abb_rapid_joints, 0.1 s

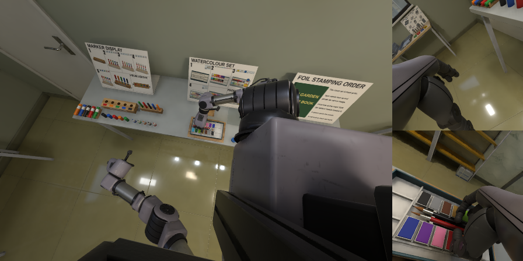R joints -33 42 103 78 -62 -86, 183 -368 17, -6 1 -100, 20 98 -1, 3, tips 15 34 108, 22 59 109, 5 45 65, -12 42 57, -28 40 53. L joints 34 -17 40 154 40 -160, 622 -24 60, 0 0 -100, -100 0 0, 96, tips 15 12 123, 26 -105 124, 5 -106 125, -16 -106 122, -40 -102 103. Torso joints 653. Base. Camera 170 -51 888, 6 -31 -95, -98 -19 0
T_ROB_R: MoveAbsJ [-33.3,41.5,102.8,77.8,-61.9,-86.5], vmax, fine, tool0;
T_ROB_R: g_MoveTo 2.8;
T_ROB_R: Set_thumb [15.2,34.0,108.2];
T_ROB_R: Set_index [22.0,58.8,109.3];
T_ROB_R: Set_middle [5.0,44.9,64.6];
T_ROB_R: Set_ring [-11.6,41.8,57.5];
T_ROB_R: Set_little [-27.6,39.7,52.6];
T_ROB_L: MoveAbsJ [34.5,-16.7,39.9,153.7,40.4,-160.1], vmax, fine, tool0;
T_ROB_L: g_MoveTo 96.0;
T_ROB_L: Set_thumb [15.0,12.0,123.1];
T_ROB_L: Set_index [25.9,-105.4,124.4];
T_ROB_L: Set_middle [5.0,-106.2,125.3];
T_ROB_L: Set_ring [-16.1,-106.3,121.7];
T_ROB_L: Set_little [-39.7,-102.0,103.2];
Set_torso [653.1];
Set_base [0.0,0.0,0.0];

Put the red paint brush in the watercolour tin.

T_ROB_R: MoveAbsJ [-33.9,42.3,103.7,78.1,-61.4,-85.8], vmax, fine, tool0;
T_ROB_R: g_MoveTo 3.2;
T_ROB_R: Set_thumb [15.3,33.3,108.2];
T_ROB_R: Set_index [21.9,60.4,110.7];
T_ROB_R: Set_ring [-11.5,41.8,57.4];
T_ROB_R: Set_little [-27.2,39.0,53.3];
Set_base [0.0,0.1,0.0];
